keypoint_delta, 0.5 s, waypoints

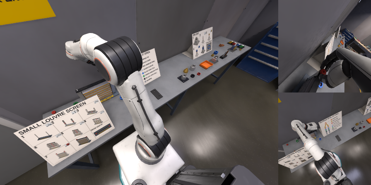R -244 539 602, 0 100 0, 77 0 63, 18, tips 22 47 176, 34 85 178, 9 87 178, -14 62 79, -31 60 72. Base. Head -34 52. Camera 778, 0 79 62, 100 0 0

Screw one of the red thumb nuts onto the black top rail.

R501500501498500496503499504t500499500i500501500m500501500r500500500l501499500 B500500500
